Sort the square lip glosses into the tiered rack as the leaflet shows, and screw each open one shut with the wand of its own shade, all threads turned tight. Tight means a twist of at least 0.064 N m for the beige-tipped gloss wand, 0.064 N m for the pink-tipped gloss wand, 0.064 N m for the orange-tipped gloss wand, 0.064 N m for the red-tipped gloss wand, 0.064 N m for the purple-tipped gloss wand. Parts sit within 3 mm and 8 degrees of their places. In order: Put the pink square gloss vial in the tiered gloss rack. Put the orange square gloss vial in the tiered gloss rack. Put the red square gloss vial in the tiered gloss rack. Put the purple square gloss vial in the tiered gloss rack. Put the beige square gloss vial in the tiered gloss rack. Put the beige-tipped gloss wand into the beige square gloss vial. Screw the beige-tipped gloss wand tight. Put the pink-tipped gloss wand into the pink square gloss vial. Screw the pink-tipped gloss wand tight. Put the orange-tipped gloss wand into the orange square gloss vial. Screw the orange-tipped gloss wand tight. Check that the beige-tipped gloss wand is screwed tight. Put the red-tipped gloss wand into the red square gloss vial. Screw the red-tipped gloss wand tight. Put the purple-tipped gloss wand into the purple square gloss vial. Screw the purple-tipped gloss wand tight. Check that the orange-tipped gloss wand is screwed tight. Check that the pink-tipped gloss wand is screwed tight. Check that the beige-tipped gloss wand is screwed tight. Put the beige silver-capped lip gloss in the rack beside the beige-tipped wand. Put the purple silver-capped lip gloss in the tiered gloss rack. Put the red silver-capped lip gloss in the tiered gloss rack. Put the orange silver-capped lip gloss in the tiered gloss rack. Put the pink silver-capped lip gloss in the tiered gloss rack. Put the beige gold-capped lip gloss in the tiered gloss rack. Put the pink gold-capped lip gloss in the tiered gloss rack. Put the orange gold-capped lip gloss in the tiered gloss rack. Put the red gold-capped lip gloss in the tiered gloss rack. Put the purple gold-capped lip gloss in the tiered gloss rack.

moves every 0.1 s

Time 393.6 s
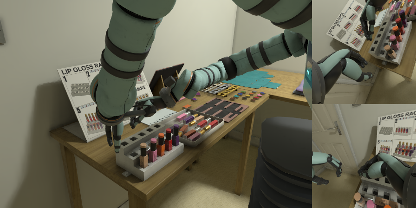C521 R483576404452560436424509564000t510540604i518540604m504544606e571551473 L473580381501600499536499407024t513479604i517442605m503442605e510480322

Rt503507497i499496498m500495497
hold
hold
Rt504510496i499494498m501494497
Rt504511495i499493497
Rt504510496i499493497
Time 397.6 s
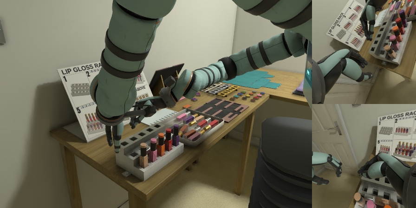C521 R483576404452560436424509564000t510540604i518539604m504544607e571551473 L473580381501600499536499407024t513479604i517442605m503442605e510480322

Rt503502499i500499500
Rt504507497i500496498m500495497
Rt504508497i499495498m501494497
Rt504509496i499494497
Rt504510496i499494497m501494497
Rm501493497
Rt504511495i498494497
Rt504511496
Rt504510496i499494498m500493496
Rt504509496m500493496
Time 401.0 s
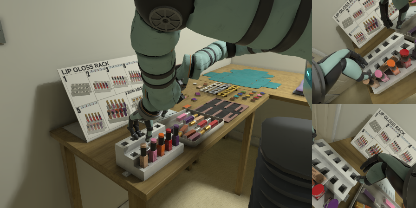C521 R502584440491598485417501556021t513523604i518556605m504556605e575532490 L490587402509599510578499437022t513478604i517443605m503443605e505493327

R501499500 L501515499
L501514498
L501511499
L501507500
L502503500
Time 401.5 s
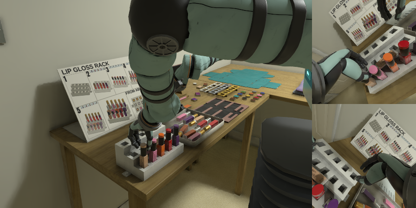C521 R502584440491598485417501556021t513523604i518556605m504556605e575531490 L490594402509599511578500438022t513478604i517443605m503443605e504500327

hold
R501498499501500500500
hold
hold
L502501499500499500500
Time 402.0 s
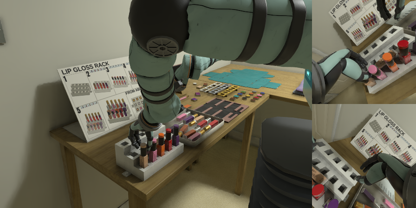C521 R502584439491599486417501556021t513523604i518556605m504556605e575531489 L490594402509599511578500438022t513478604i517443605m503443605e504501327

L504504499499498501500
L504506500499498501500
L503506501
L502505500
L501504500
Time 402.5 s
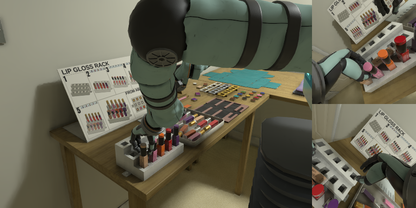C521 R502584440491599486417501556021t513523604i518556605m504556605e575531489 L491598402508599510580500440022t513478604i517443605m503443605e503504328

L501502500
hold
hold
Lt500497500i500503500m500503500
R501499500 Lt500496500i500505500m500505500
Lt500496500
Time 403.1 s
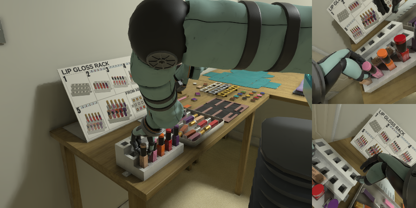C521 R502584440491599486417501556021t513523604i518556605m504556605e575531489 L491599402508599510580500440016t513475604i517447605m503446605e503505328

Lt500496500i500505500m500505500
Lt500499500i500501500m500501500
Lt500492498i500505498m500502499
Lt501485495i500508497m500503498
Lt502482494i500510496m500505498
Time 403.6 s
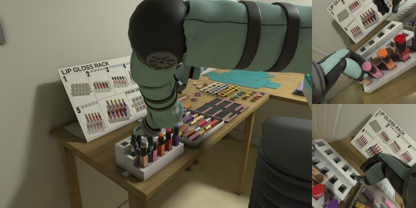C521 R502584440491599486417501556021t513523604i518556605m504556605e575531489 L491599402508599510580500440013t513474604i518448605m503448605e503505328

hold
Li499511496m500506498
L500498500
L499496500
L498493501
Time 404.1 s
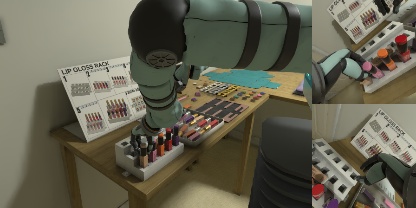C521 R502584440491599486417501556021t513523604i518556605m504556605e575531489 L490598402508599510580500440012t513473604i517449605m503448605e503505328

L497490502
L497488503
L497488503
L498490502e501490506
Re499498500 L499494500
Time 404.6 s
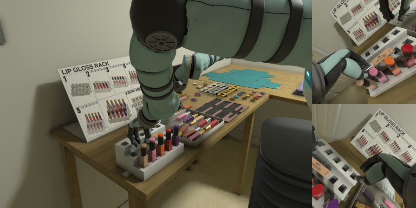C521 R502584440491599486417501556021t513523604i518556605m504556605e574532490 L488593404508599510580500440012t513473604i517449605m503448605e504500330

L500496500
hold
hold
hold
L500493501499501501500
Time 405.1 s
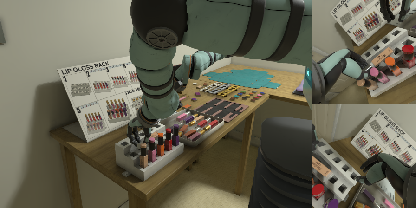C521 R502584440491599486417501556021t513523604i518556605m504556605e574531490 L488592404508599510580500440012t513473604i517449605m503448605e504499330

L500486501499502503500
L499477502499504505500
L498470503498505507500
L498472502497507510500
L499479501497509513500t501483494
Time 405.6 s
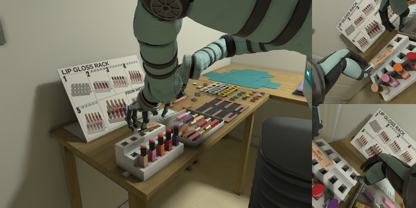C521 R502584440491599486417501556021t513523604i518556605m504556605e574531490 L486580405494600506572508431012t513473604i517449605m503448605e506490330

L499485500497510514500
L500487500496510514500
L500487500496510514500
L500488499496511514500
L500488499497510514500e502495500
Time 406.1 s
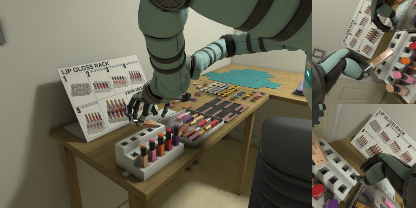C521 R502584440491599486417501556021t513523604i518556605m504556605e574531490 L485573405468595503553520418012t513473604i517449605m503448605e507487328

L500488499497510514500
L500488499496510514500
L500488499496510514500
L501489499496510514500
L501490499497510515500
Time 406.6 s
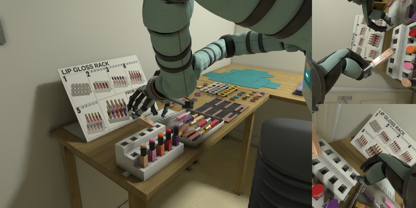C521 R502584440491599486417501556021t513523604i518556605m504556605e574531490 L484567405444583505529525408012t513473604i517449605m503448605e508484327

L500492499497511515500
L500495498496511514500
L502497498496510514500
L502499498497510514500e496512494
L502501498497510514500
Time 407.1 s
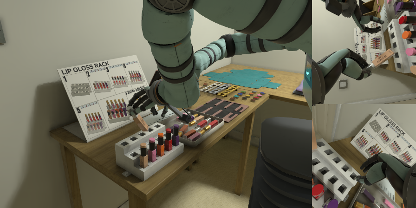C521 R502583440491599486417500556021t513523604i518556605m504556605e574531490 L483565404425565513503523403012t513473604i517449605m503448605e507487324

L503502497496510514500
L503504497496510514500e496517491
L501503497497510514500
L501503497497511514500
L502501498497511515500e498511493
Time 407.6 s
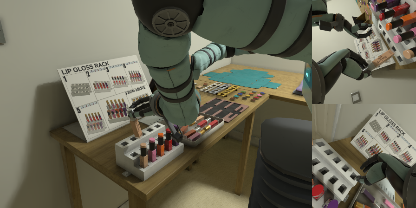C521 R502584440491599486417501556021t513523604i518556605m504556605e574531490 L483567403414544526478514404012t513473604i517449605m503448605e506494320

Re501499499 L503502497496510515500e498515491
L503503497496510514500
L502502497497510514500e500511493
L502507497497510513500
L500508498497508510500
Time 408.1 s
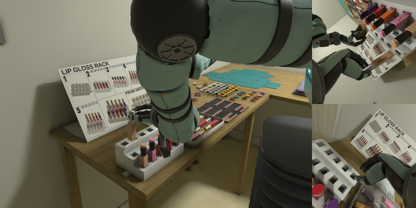C521 R502584439491599486417500556021t513523604i518556605m504556605e575530489 L484569402411523541458499409012t513473604i517449605m503448605e505500315

L501512499498505507500t500484494i500510497m501507497
L501514500
L501516500
L502512499
L502507499
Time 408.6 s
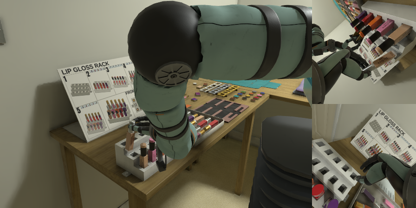C521 R502584440491599486417501556021t513523604i518556605m504556605e575530489 L484577402412519543456496410011t512473604i518449605m504448605e504507317

L502503500
hold
hold
L501498500500499497500
L501498501500497493500
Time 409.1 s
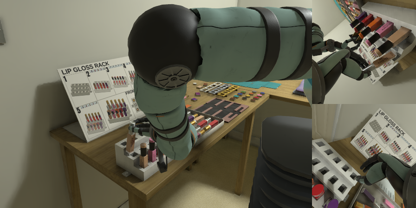C521 R502584440491599486417501556021t513523604i518556605m504556605e575530489 L484578402412522542457498410011t512473604i518450605m504448605e504508317

L501499501500497491500
L501500501500497491500t502484494
L502500501500497493500
L502500500500498496500
L501499500
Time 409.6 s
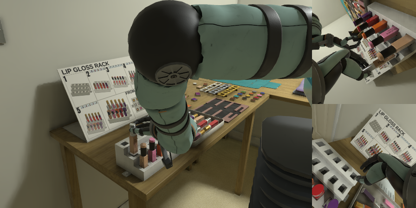C521 R502584440491599486417501556021t513523604i518556605m504556605e575530489 L484579402413533538461503408011t513473604i518449605m504448605e504507317

hold
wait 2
L501498499
L501499498499501500500
L501501499
L501503500500500500500
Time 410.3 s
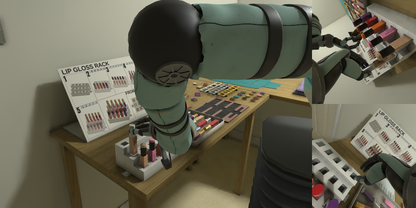C521 R502584440491599486417501556021t513523604i518556605m504556605e575530489 L484580402414534538460502408011t513473604i518449605m504448605e504507316

L502506500
L502507500
L501507499e499506505
L501507499
L501506500
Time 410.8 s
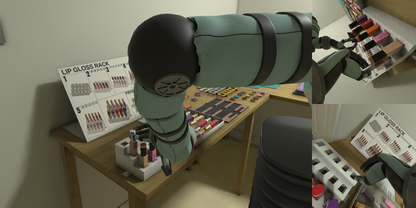C521 R502584440491599486417501556021t513523604i518556605m504556605e575530489 L484584402414534538461503408011t513473604i518449605m504448605e504510318

L501505500
L501503500
hold
L502499500
Lt503484495
hold
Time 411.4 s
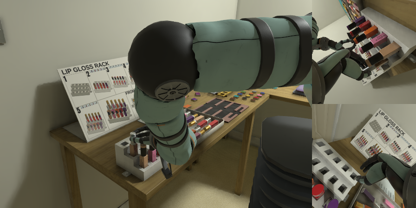C521 R502584440491599486417501556021t513523604i518556605m504556605e575530489 L484586402414534538461502408012t513473604i518449605m504448605e504512318

hold
Lt501492498i499505499m500503499
Lt499500500i499500500m500500501
Lt500501500i500499500m500499500
Lt500501500i501498500m500498500
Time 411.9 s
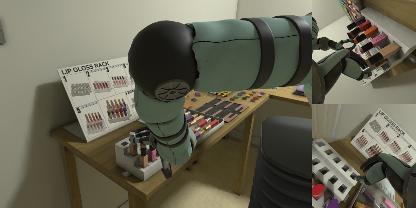C521 R502584440491599486417501556021t513523604i518556605m504556605e575530489 L484586402414534538461502408015t513475605i518448605m504447606e504512318

Lt500501499i501498499m500498499
Lt500502500i500497500m500497500
Lt500502500i500498500m500498500
Li500498500
Li500498500
Lt500501500
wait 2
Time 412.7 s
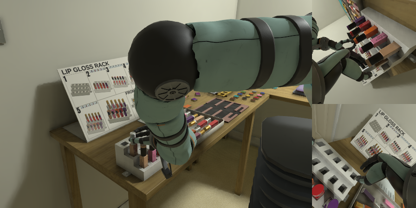C521 R502584440491599486417501556021t513523604i518556605m504556605e575530489 L484586402414534538461502408021t513477604i518444605m504444605e504512318

R504500504500501500500 L501496500
R507502509 L502493499
R511505516500502500500 L503489499
R515508521500504500500 L503485499
R517510525500505500500 L502484498500499498500e501486498
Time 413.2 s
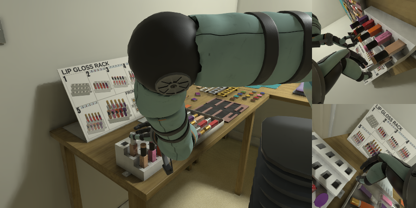C521 R507587446491599486419501559021t513523604i518556605m504556605e580532494 L485582401414534538461502408021t513478604i518444605m504444605e504509316

R518510527500504500500 L501485498499499496500
R519510527500504499500 L497489497498497491500
R519510527501505499500 L493492495497495486500
R518511527501505500500 L492493495497495484500
R517511525500504500500e519499510 L491494495497495484500
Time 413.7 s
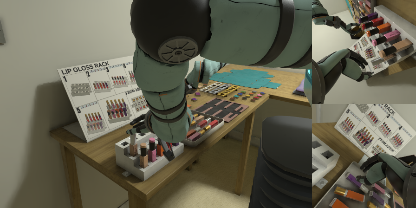C521 R516593461490599487425501566021t513523604i518556605m504556605e593533501 L482577399420552531467506406021t513478604i518444605m504444605e506500314

R514513520500503499500 L491494495497495483500
R512515515 L492494495497494483500
R509515511501501500500 L492494495497494484500e503483504
R507515508 L491494495497495484500
R507515506 L491495495496495483500
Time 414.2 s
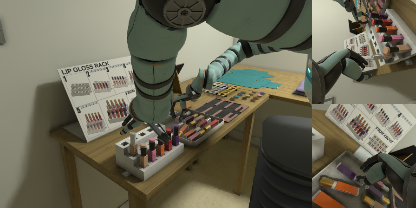C521 R522602470490599488427501568021t513523604i518556605m504556605e599535504 L478576396438576520480509402021t513478604i518444605m504444605e508491314

R507515505 L491495494496495483500
R505510504 L491494495497495484500
R503505502 L491494495497494484500
R501501501 L490495494496494484500
L490495495496495484500
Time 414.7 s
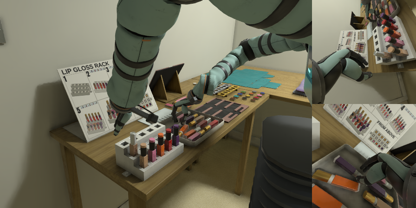C521 R524608472490599488427501568021t513523604i518556605m504556605e601537504 L473574393464593509493507400021t513478604i518444605m504444605e509485317

L490495495497495483500
L491495494497494483500
L491496494497495485500
L492496496497495486500
L495497496498496489500
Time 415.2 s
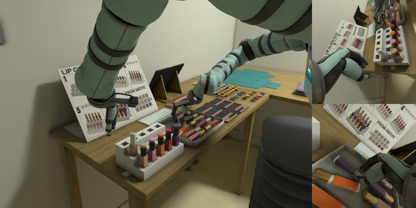C521 R524608472490599488427501568021t513523604i518556605m504556605e601537504 L468573390494600501504501400021t513478604i518444605m504444605e508484323

L497497498499498494500
L499498499499499497500
L501498499
hold
hold
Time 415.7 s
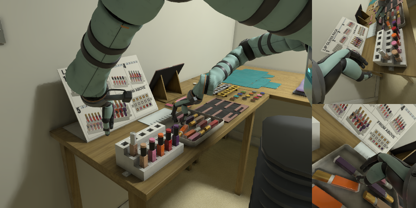C521 R524608472490599488427501568021t513523604i518556605m504556605e601537504 L467572390501600500506499400021t513478604i518444605m504444605e508485325

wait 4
R501499499
hold
hold
R500501499
R500503498
R501503498
R501502500t500497500i500503500m500503500
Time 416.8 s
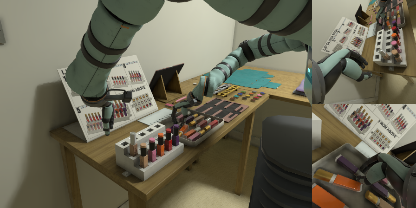C521 R524609471490599488427501568021t513523604i518556605m504556605e601538503 L467573389501600500506499400021t513478604i518444605m504444605e508485325

R503501501t500493500i500507500m500507500
R504499502
hold
R501499500t500504500i500497500m500496500
R501501500
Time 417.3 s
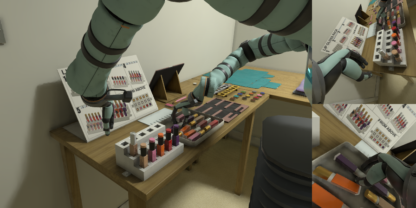C521 R525610472490599488427501568029t513519604i518561605m504561605e602539503 L467572390501600500506499400021t513478604i518444605m504444605e508485324

R501502500i500496500m500495500
R501502500i500499500m500499500
R501501500t501507498i500496499m500498499
Rt500501500i500499500m500499500
R501499499t500506499i500496499m500497499
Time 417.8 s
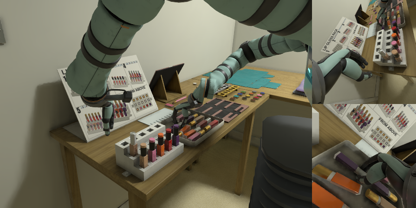C521 R525611472490599488427501568020t513524604i518557605m504557605e602539503 L467572390501600500506499400021t513478604i518444605m504444605e508485325

Rt501510498i500493499m500495499
Rt500499500i500501500m500499500
Ri500503501m500501501
Rt500503500i500499500m500499500
Rt501511497i500493498m500497499
